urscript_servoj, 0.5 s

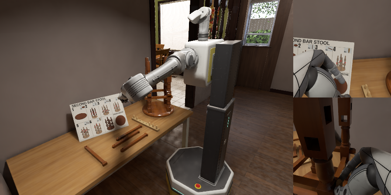R joints 47 74 -82 85 -25 43 123, 539 -294 853, -37 45 -81, 75 66 2, 0, tips 17 40 133, 20 63 135, 7 48 68, -11 46 60. L joints -5 84 -35 132 21 -22 95, 463 317 885, 5 -57 -82, -100 -9 0, 13, tips 15 -30 134, 17 -72 135, 7 -47 80, -11 -43 71. Torso joints 729. Base. Camera -406 1141 1411, 60 -70 -39, -77 -63 -4
servoj([0.8191, 1.2910, -1.4301, 1.4873, -0.4326, 0.7453, 2.1462]) # right
rq_move(255) # right
set_thumb([0.017, 0.040, 0.133]) # right
set_index([0.020, 0.063, 0.135]) # right
set_middle([0.007, 0.048, 0.068]) # right
set_ring([-0.011, 0.046, 0.060]) # right
servoj([-0.0874, 1.4702, -0.6086, 2.3010, 0.3619, -0.3909, 1.6540]) # left
rq_move(222) # left
set_thumb([0.015, -0.030, 0.134]) # left
set_index([0.017, -0.072, 0.135]) # left
set_middle([0.007, -0.047, 0.080]) # left
set_ring([-0.011, -0.043, 0.071]) # left
set_torso([0.729])
set_base([0.000, 0.000, 0.0000])

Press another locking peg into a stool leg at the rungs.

servoj([0.8141, 1.2832, -1.4330, 1.4803, -0.4351, 0.7421, 2.1406]) # right
rq_move(254) # right
set_thumb([0.030, 0.065, 0.122]) # right
set_index([0.022, 0.038, 0.123]) # right
servoj([-0.0843, 1.4711, -0.6101, 2.3016, 0.3639, -0.3924, 1.6539]) # left
set_thumb([0.015, -0.029, 0.134]) # left
set_index([0.017, -0.071, 0.135]) # left
set_ring([-0.011, -0.044, 0.070]) # left
set_base([0.000, 0.000, -0.0005])
